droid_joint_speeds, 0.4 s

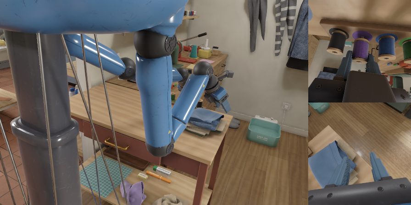R joints 13 4 135 -15 -101 -165, 490 -364 999, 52 -37 -77, -58 -81 0, 46. L joints -32 52 34 -21 -48 -148, 759 -132 894, 66 -10 -74, 14 99 0, 34. Torso joints 650. Base. Camera -482 -503 1419, 82 40 -42, 47 -88 7

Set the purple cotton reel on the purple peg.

[0.00, 0.00, 0.00, 0.00, 0.00, 0.00, 0.51, 0.00, 0.05, -0.18, -0.04, 0.12, 0.06, 0.70, 0.000, 0.000, 0.000, 0.000]
